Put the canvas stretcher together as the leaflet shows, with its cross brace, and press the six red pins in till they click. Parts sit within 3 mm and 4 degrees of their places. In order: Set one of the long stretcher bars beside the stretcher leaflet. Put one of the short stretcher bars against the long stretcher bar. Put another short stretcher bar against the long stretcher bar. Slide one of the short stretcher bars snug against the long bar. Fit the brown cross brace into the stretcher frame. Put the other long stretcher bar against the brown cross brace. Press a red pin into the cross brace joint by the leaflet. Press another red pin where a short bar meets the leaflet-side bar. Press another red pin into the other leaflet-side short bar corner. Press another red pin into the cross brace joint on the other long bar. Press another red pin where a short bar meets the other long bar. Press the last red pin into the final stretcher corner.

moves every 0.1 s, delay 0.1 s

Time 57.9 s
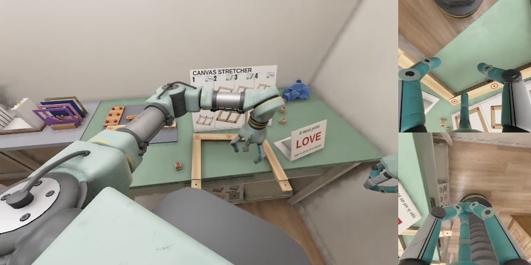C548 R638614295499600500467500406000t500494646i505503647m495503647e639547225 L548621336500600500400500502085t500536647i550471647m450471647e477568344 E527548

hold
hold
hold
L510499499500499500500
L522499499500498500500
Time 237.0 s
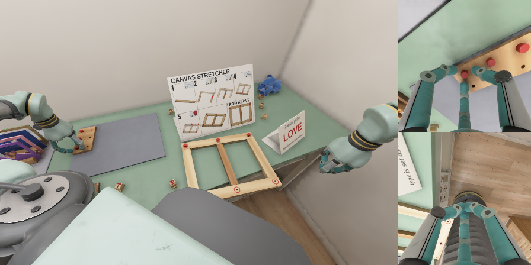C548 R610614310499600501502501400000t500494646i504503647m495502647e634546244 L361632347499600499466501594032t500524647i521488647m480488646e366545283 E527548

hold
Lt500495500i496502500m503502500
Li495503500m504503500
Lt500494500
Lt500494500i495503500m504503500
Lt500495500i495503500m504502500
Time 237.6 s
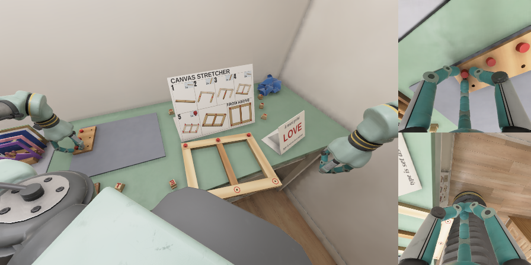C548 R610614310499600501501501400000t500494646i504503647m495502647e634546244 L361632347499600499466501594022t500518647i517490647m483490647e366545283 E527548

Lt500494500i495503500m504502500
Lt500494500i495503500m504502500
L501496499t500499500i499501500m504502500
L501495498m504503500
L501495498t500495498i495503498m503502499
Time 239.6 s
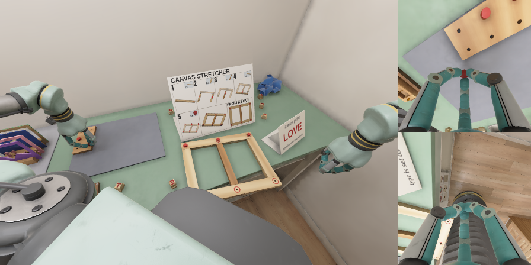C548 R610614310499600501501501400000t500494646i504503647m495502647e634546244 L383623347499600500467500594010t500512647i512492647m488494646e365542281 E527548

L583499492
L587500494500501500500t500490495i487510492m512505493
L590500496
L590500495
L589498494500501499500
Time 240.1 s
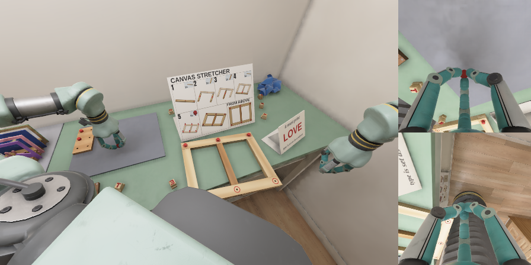C548 R610614310499600501501501400000t500494646i504503647m495502647e634546244 L416623345499600500469500595010t500512647i512492647m489493646e369546292 E527548

L588498492
R495499502501500501500 L587498492500501499500
R486500508501500502500 L586498492500501500500e551525565
R473501519502500504500 L586498491500501500500
R461502531503500506500 L586499488
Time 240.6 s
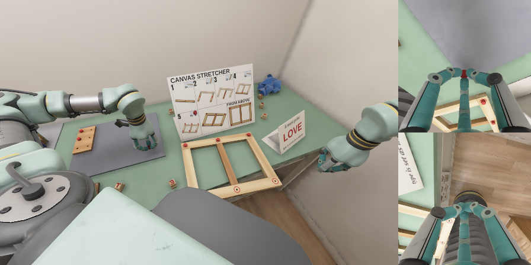C548 R607614311498600501502501400000t500494646i504503647m495502647e634546245 L450623342499600500470500595010t500512647i512493647m489493646e382556315 E527548

R449503540504500508500 L586499484500501499500
R441503544505500509500 L585499478500502499500
R436503547505500509500 L583499471
R435503550506500509500 L581499465
R434504551505501510500 L578499459
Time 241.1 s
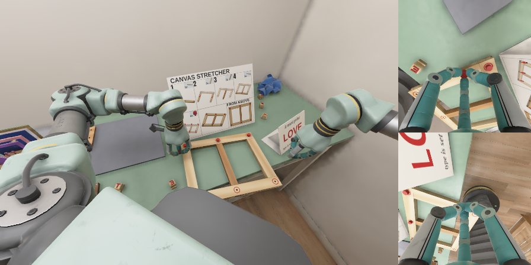C548 R587616327488599506501507400000t500494646i504503647m495502647e626551259 L483624335500600500471500596010t500512647i512493647m489493646e409565336 E527548

R434505549506501510500 L575498455500501500500e593513526
R433506546505501510500 L571498451
R433506545506500509500 L568498450
R433508544505500509500 L561498452500501499500
R435511543505500509500 L553498459i486510491m510506494
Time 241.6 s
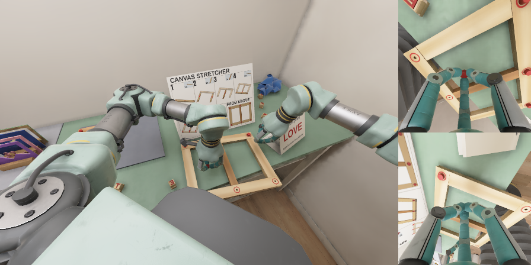C548 R560618347475596513499513401000t500494646i504503647m495502647e610557276 L511623317499600500472500596010t500512647i512493647m489493646e445570346 E527548

R442520538505500508500 L544497466
R450529532504500506500 L538497472
R463534523503500504500 L535498476500501500500
R476532514 L533498476
R488526506 L530500478
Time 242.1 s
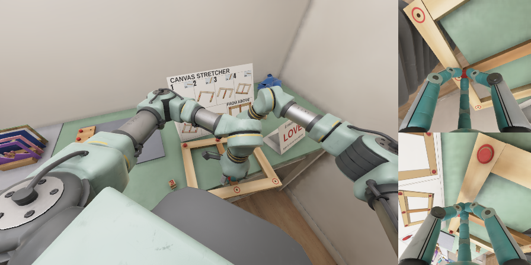C548 R540628361467593517498517401000t500494646i504503647m495502647e591566288 L528623305500600500473500596010t500512647i512493647m489493646e470573345 E527548

R494520501 L526503480
R497513499 L519504485
hold
hold
Ri465479464
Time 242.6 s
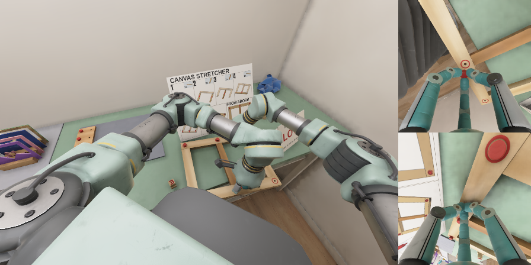C548 R537633364466592518498519402000t500494646i504503646m494502647e587571290 L536624300499600500474500596010t500512647i512493647m489493646e481574342 E527548

hold
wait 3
L498500501
hold
hold
hold
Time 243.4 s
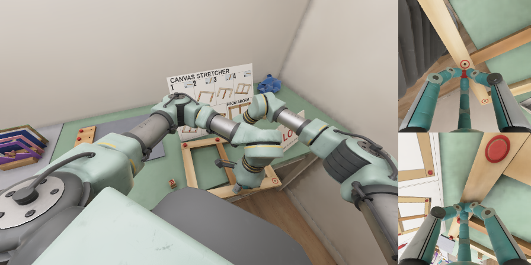C548 R538633364466592518498519402000t500494646i504503646m494502647e587571290 L537624300500600500474500596010t500512647i512493647m489493646e481574342 E527548

L499499501
L498501502
L496502503
L495504503
L495504503
L496505502
L498506502
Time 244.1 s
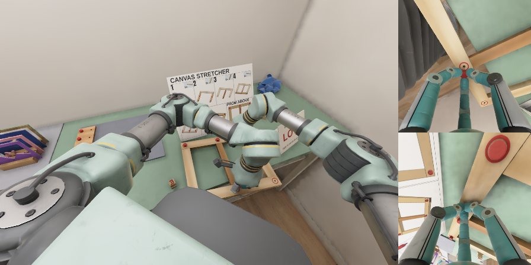C548 R538633364466592518498519402000t500494646i504503646m494502647e587571290 L536625301500600500474500596010t500512647i512493647m489493646e480575342 E527548

L499507501
L499507500
L499507500
L499507500
L499507500
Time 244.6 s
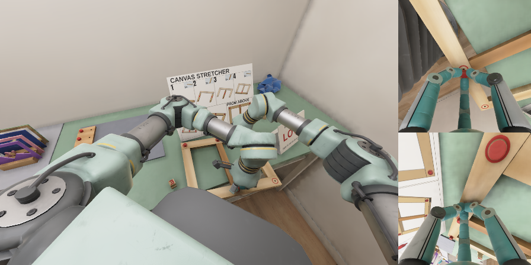C548 R538633364466592518498519402000t500494646i504503646m494502647e587571290 L535628301500600500474500596010t500512647i512493647m489493646e479577342 E527548

hold
Lt501489495i485511490m512507493
Lt501488494i483512489m514508492
Lt501486493i482513488m515508491
Lt501486493
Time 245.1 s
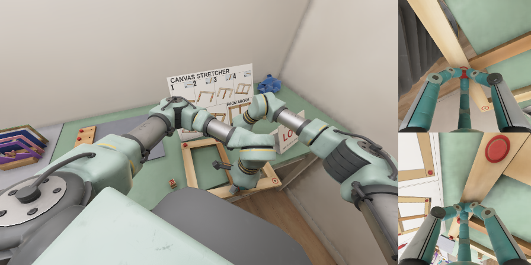C548 R538633364466592518498519402000t500494646i504503646m494502647e587571290 L535629301500600500474500596010t500512647i512493647m489494646e479578342 E527548

Lt501486493
L500501499t501487493
L500499499
L501498499
L500497499
hold
L499498499t501490496i486510492m509505496
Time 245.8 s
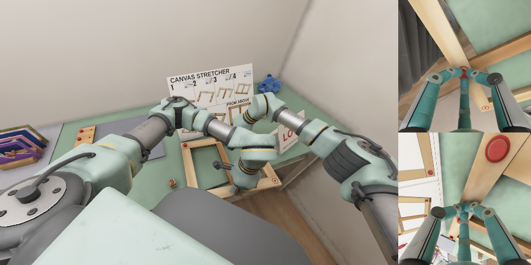C548 R538633364466592518498519402000t500494646i504503646m494502647e587571290 L535629301500600500474500596010t500512647i512493647m489494645e479577342 E527548

L499500499t501490496
L499501500t501490495m510505495
L500503500t501490495
L500504500
hold
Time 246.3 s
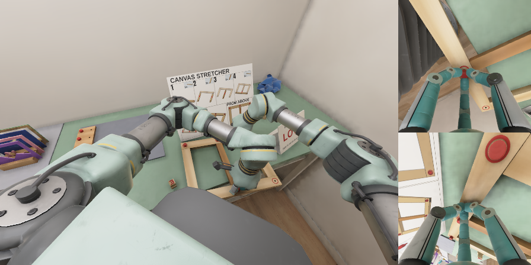C548 R538633364466592518498519402000t500494646i504503646m494502647e587571290 L535629301500600500474500596010t500512647i512493647m488493646e479578342 E527548

L499502500
Lt501489494i484511490m512507493
Lt501487494i483512489m514508492
L499501500t501486493i481512487m515509491
Lt501486493
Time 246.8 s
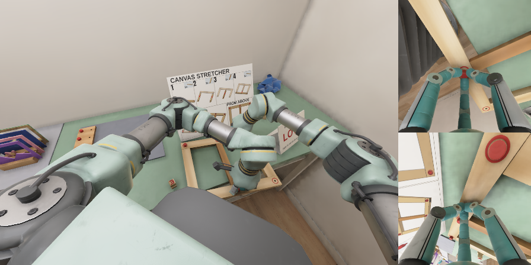C548 R538633364466592518498519402000t500494646i504503646m494502647e587571290 L536630301500600500474500596010t500512647i512493647m489493646e479578342 E527548

Lt501484492i479514486m517510490
Lt501477487i472518478m525514482
L498501501t501476486i471519477m527514481
L498502500t501476485i471519476m526514480
L498504499t501477486
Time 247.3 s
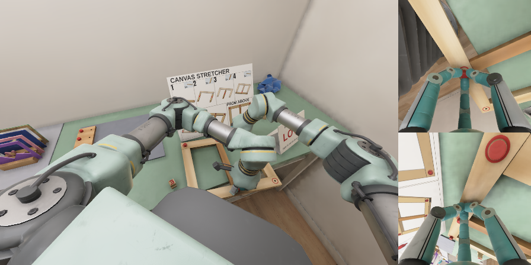C548 R538633364466592518498519402000t500494646i504503646m494502647e587571290 L536630301500600500474500596009t500512647i512493647m489494646e479578342 E527548

L499506499
L499508500
L499509500
L498511500
L498512500
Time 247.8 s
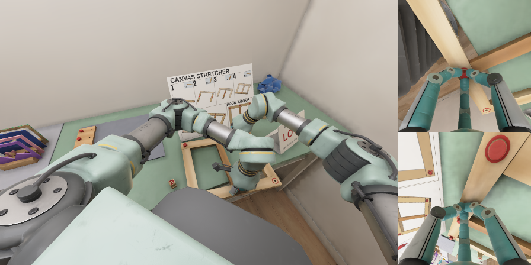C548 R538633364466592518498519402000t500494646i504503646m494502647e587571290 L535631301500600500474500596009t500512647i512493646m490494645e479579342 E527548

L498511500e497502500
L498512500t500476485i471517478m526515481e498501500
L498513500499500501500e498502500
hold
L498511499
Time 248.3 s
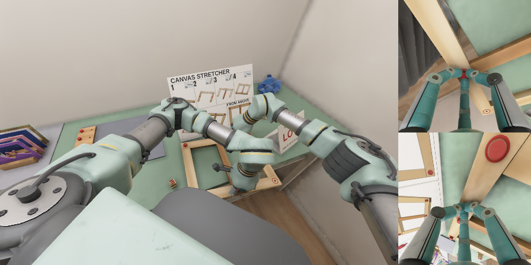C548 R538633364466592519498519402000t500494646i504503646m494502647e587571291 L536632301500600500474500596008t500511646i512493646m489494645e479578342 E527548

L498509499
L498506499
L498504500
L498502500
L498500500
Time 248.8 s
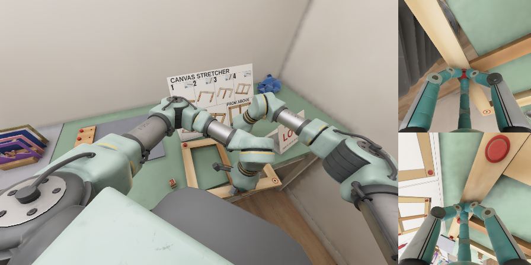C548 R538633364466592518498519402000t500494646i504503646m494502647e587571290 L535632301499600500474500596008t500511646i512493646m489494645e479577342 E527548

hold
hold
hold
L499499500
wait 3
Lt500484491i480512487m518510488
L499499499t500496498i495503498m505503498
Lt500501500i501500500m499500500
Lt500502500i502499500m498499500
L499500499t500503500i503498500m497498500
Lt500505500i504497500m496497500
Lt500511499i507496499m491494500
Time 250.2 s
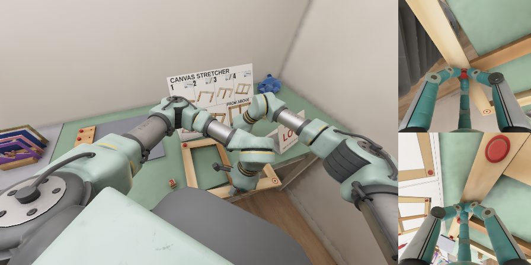C548 R538633364466592518498519402000t500494646i504503646m494502647e587571290 L535632301499600499474500596015t500514647i514491647m487493646e479577342 E527548

Lt500509500i507496500m494496501
Li505498500
hold
L499496500
L499484500
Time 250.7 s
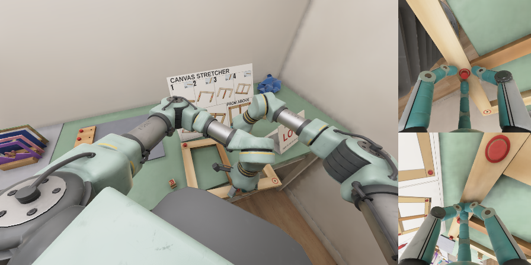C548 R538633364466592518498519402000t500494646i504503646m494502647e587571290 L535632300499600499474500596032t500524647i521488647m480488647e479577342 E527548

R498504499 L495475503
R498493499 L482473512
R500478498 L468479521
R508461492499500499500 L458487529
R520450483499500497500 L453492532
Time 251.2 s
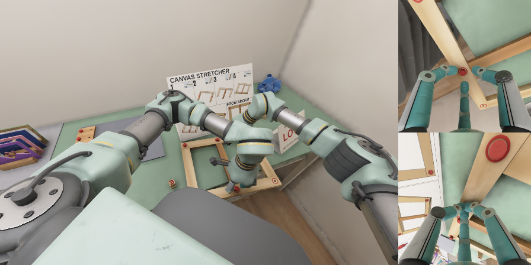C548 R537632363466592518498518402000t500494646i504503647m495502647e587570290 L531625303499600499474501596032t500524647i521488647m480488647e475572344 E527548

R535454470498500495500 L446495537500499500500
R547466459497500493500 L439497542
R557479453496500492500 L433498547
R563488451495500492500 L428499549500499500500
R566494450494500492500 L426499548
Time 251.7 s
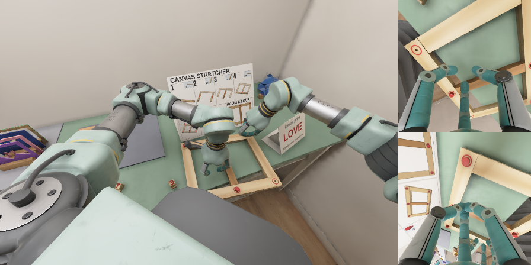C548 R550616352472595516499516401000t500494646i504503647m495502647e602558283 L510623318500600499473501596032t500524647i521488647m480488647e446568347 E527548

R567496449494500491500 L423499545
R567498448494500491500 L421499542501499501500
R568499448494500491500 L418499539
R569499447494500491500 L416500532501498501500
R569498447494500491500 L415500526
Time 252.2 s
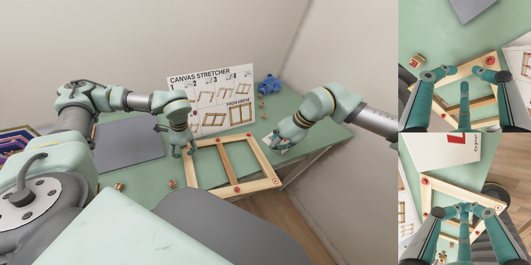C548 R577615333484598509500509400000t500494646i504503647m495502647e620552266 L480623336500600499472501596032t500524647i521488647m480488647e410562337 E527548

R566497448495500491500 L415500519
R561497452495500491500 L415499516500499500500
R552497460496500492500 L414499514
R541497470496500494500 L413499515
R525498481 L412499515500499501500
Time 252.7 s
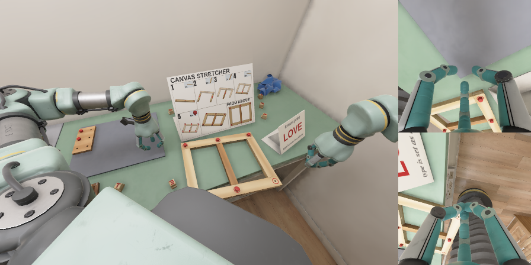C548 R602614314495600502500503400000t500494646i504503647m495502647e632546248 L447624346500600499470501595032t500524647i521488647m480488647e383555317 E527548

L411499516
L411499515
L410499514501499500500e480490463
R501499499 L410498514501499500500
L410497513
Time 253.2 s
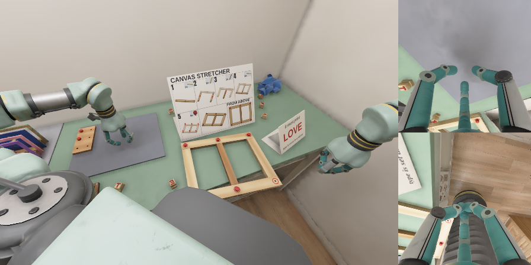C548 R609614309499600500501500400000t500494646i504503647m495502647e634545244 L413624352500600498469501595032t500524647i521488647m480488647e371549298 E527548

L411495512
L415495511500499501500
L424496510
L433500509
L439503508501499501500
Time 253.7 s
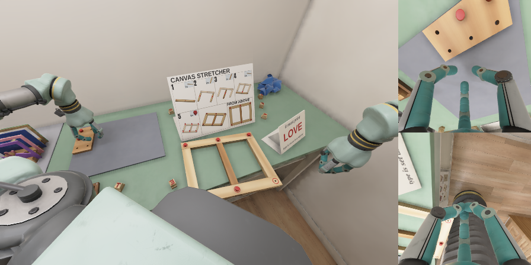C548 R609614310499600500501500400000t500494646i504503647m495502647e634545244 L379623358500600498468502595032t500524647i521488647m480488647e368547291 E527548

L444506507
L455511505
L468513503
L483511501
hold
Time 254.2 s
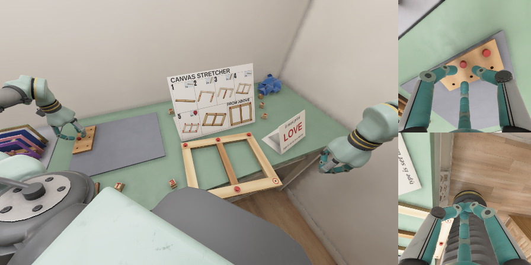C548 R609614310499600500501500400000t500494646i504503647m495502647e634545244 L358626361500600499467501594032t500524647i521488647m480488647e370548294 E527548

hold
hold
L500498499
hold
L500499498
L500503496
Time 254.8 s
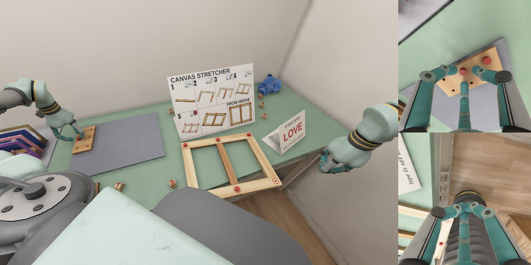C548 R609614310499600500501500400000t500494646i504503647m495502647e634545244 L356628361499600499467501594032t500524647i521488647m480488647e370549295 E527548

L500506494
L500507495
L501505496
L501503498
hold
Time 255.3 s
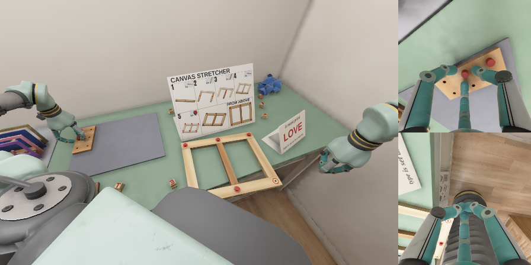C548 R609614310499600500501500400000t500494646i504503647m495502647e634545244 L356630360499600499467501594032t500524647i521488647m480488647e370549295 E527548

hold
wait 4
L502497498
L502497497
hold
hold
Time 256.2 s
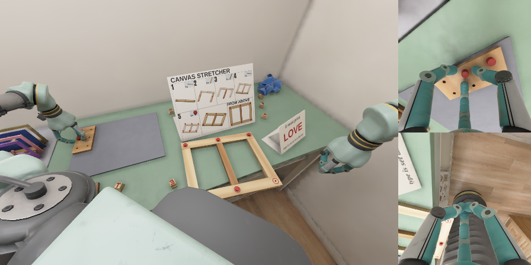C548 R609614310499600500501500400000t500494646i504503647m495502647e634545244 L356631360499600499467501594032t500524647i521488647m480488647e370549295 E527548

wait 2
Lt500494500i496503500m505503500
hold
Li495503500
Lt500494500i495503500m505503500
Lt500495500i495502500m505503500
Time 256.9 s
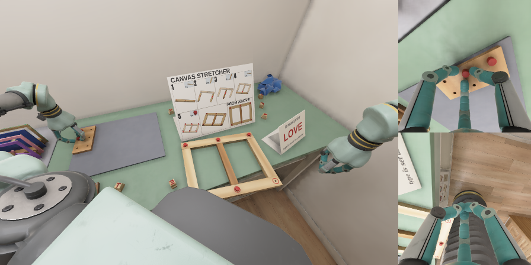C548 R609614310499600500501500400000t500494646i504503647m495502647e634545244 L356631360499600499467501594022t500519647i518490647m484490647e370548295 E527548

Lt500495500i495502500m505503500
Lt500494500i495503500m505503500
Lt500499500i499501500
Lt500495497i493504496m507504496
Lt500490494i487507492m513507492
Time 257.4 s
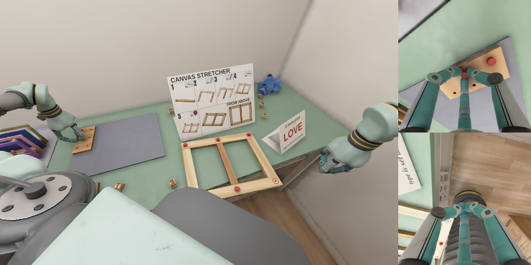C548 R609614310499600500501500400000t500494646i504503647m495502647e634545244 L356631360499600499467501594013t500514648i514492648m488493648e370548295 E527548

Lt500485492i482510489m517510488
Lt500486493i483509490
L500497499t500487493i484509490m515508490
L500494499
L500493499
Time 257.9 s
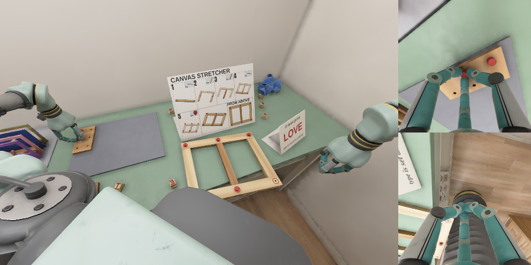C548 R609614310499600500501500400000t500494646i504503647m495502647e634545244 L356631360499600499467501594010t500513646i513493647m490494646e370548295 E527548

hold
hold
hold
hold
L503486498e498501497
L507475496e496500492
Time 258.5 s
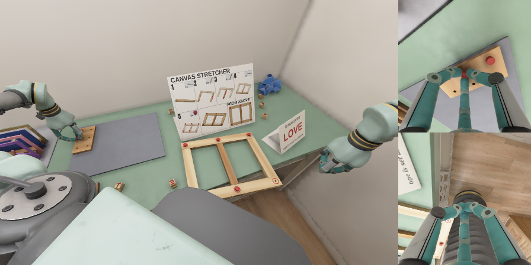C548 R609614310499600500501500400000t500494646i504503647m495502647e634545244 L356629360499600499467501594010t500513646i512493646m489494646e370548294 E527548

L523468492500501500500e494496484
L540470488
L555478485500502500500
L564485484500502500500
L572492481500503499500
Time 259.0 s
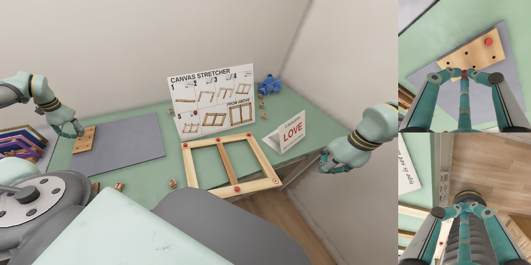C548 R609614310499600500501500400000t500494646i504503647m495502647e634545244 L366620357499600499468500595010t500513646i512493646m489494646e367547288 E527548

L578496478500503499500
L582498476500504499500
L584498475i484510490e503507511
L585497476500504499500
L587496477500504499500
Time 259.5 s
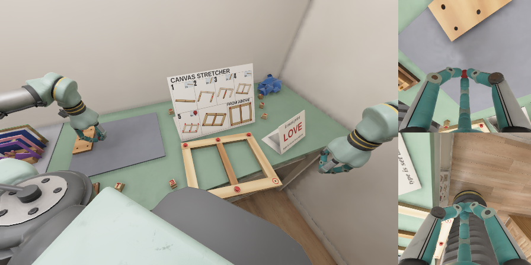C548 R609614310499600500501500400000t500494646i504503647m495502647e634545244 L395619350499600499472500596010t500513646i512493646m489494646e367545287 E527548

L588499476
L589501476500503500500
L590502475499503500500
L589500476500504500500
L590500478500504499500
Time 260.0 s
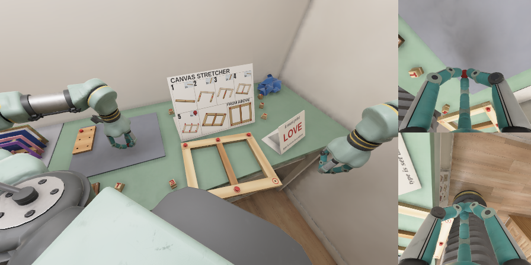C548 R609614310499600500501500400000t500494646i504503647m495502647e634545245 L429619341499600500476500597010t500513646i512493646m490494646e372550301 E527548

L589500479500504499500
L590500480e569522572
L590500478500503500500e578521570
L589500477500503500500e587517565
L588499475500504500500e595519556
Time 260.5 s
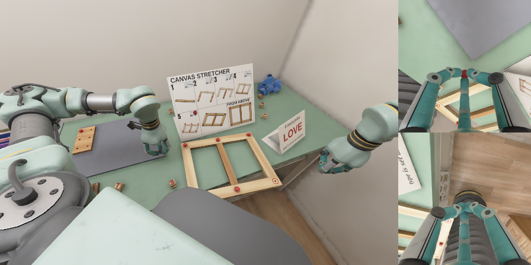C548 R609614310499600500501500400000t500494646i504503647m495502647e634545244 L464620333499600499481500598010t500513646i512493646m490494646e394558327 E527548

L587500475e597517547
L585499477500503499500i484511490m515507491
L574498480500503499500
L559497483
L536497488
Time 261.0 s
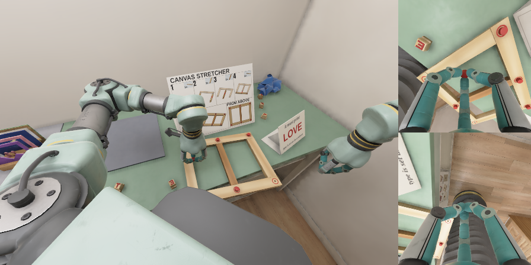C548 R609614309499600500501500400000t500494646i504503647m495502647e633545244 L498620324499600500485500599010t500513646i512493646m490494646e431565345 E527548

L518498493
hold
hold
hold
hold
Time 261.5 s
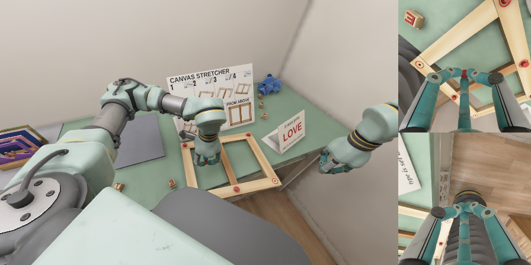C548 R609614309498600500501500400000t500494646i504503647m495502647e633545244 L507620321499600499487500599010t500513646i512493646m490494646e442565347 E527548

hold
L499499499
L498499499
L498500500
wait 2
L499499499
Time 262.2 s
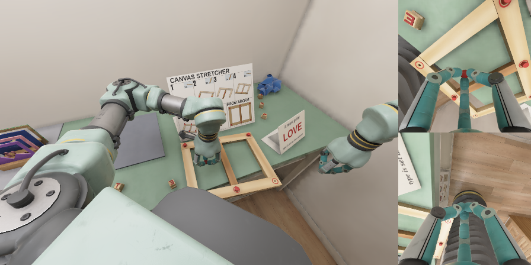C548 R609614309498600500501500400000t500494646i504503647m495502647e633545244 L507620322500600499487501599010t500513646i512493646m490494646e441566347 E527548

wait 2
B498502505
B493509519
B486519538
B481525552
B479527555
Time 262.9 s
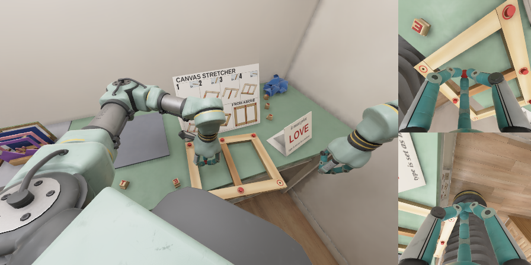C548 R607615309498600500500500400000t500494646i504503647m495502647e630545244 L505620321499600499487500599010t500513646i512493646m490494646e438566347 E527548

B482523547
B489515530
hold
hold
hold
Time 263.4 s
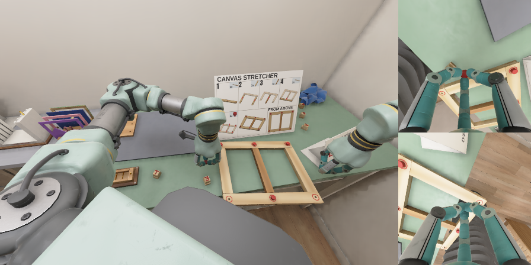C548 R610613309499600500501500400000t500494646i504503647m495502647e637545244 L508620321501600499487501599010t500513646i512493646m490494646e445566348 E527548

hold
hold
hold
hold
hold
